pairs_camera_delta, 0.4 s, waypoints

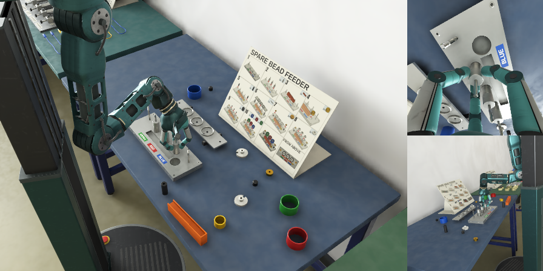R -98 30 1454, 1 73 69, -94 -22 25, 23, tips 0 -19 153, 18 11 152, -16 9 153. Base. Camera 1078, -1 -73 -69

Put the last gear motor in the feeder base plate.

position x=+0 y=-13 z=-12 grip=+21 thumb thumb_x=+0 thumb_y=-12 thumb_z=-1 index index_x=+11 index_y=+7 index_z=-1 middle middle_x=-11 middle_y=+6 middle_z=-1 | base forward=+0 left=+0 turn_left=+0.0
